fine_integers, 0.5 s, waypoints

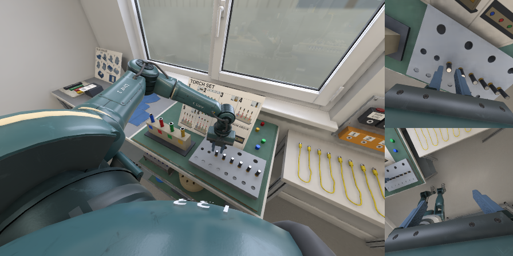R 380 -336 499, 0 0 -100, 0 -100 0, 110. L 455 180 92, -1 0 -100, 36 -93 -1, 28. Base. Head 38 44. Camera 94 50 587, 57 44 -70, 61 -79 0
38035,-33640,49932,31414,-23,7,11000,45537,18002,9187,-30823,-5748,192,2781,0,0,0,6591,7689

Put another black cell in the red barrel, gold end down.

38041,-33637,49934,31414,-23,7,11000,45550,17993,8048,-30833,-5732,171,881,-15,11,1,6567,7684
